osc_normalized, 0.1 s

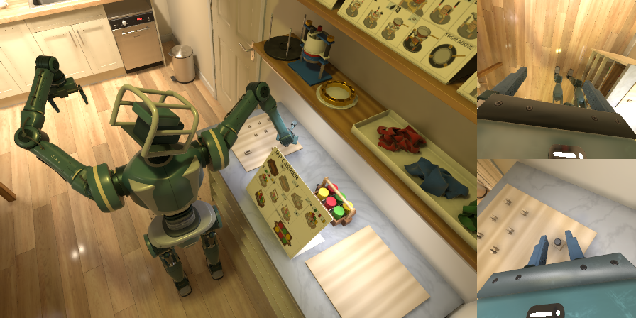R 190 -714 78, 50 -49 -71, -69 -72 1, 34. L 530 262 418, 0 0 -100, 0 -100 0, 110. Base. Camera -657 35 1274, 55 -28 -79, -44 -90 1

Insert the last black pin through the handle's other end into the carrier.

[0.002, 0.001, -0.003, 0.000, 0.000, 0.000, 0.38, 0.000, 0.000, 0.000, 0.000, 0.000, 0.000, -1.00, 0.000, 0.000, 0.000]
